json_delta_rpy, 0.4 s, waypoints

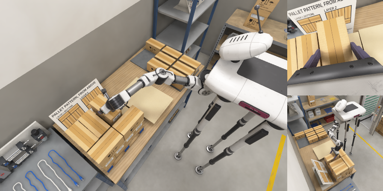R 672 562 1199, 58 0 -81, -1 -100 0, 95. Base. Camera 169 827 2081, 34 -45 -83, -80 -60 0

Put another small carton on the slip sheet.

{"arm": {"position": {"x": -10.6, "y": 1.9, "z": -31.7}, "grip": 0.82}, "base": {"forward": 0.1, "left": -0.5, "turn_left": 0.0}}
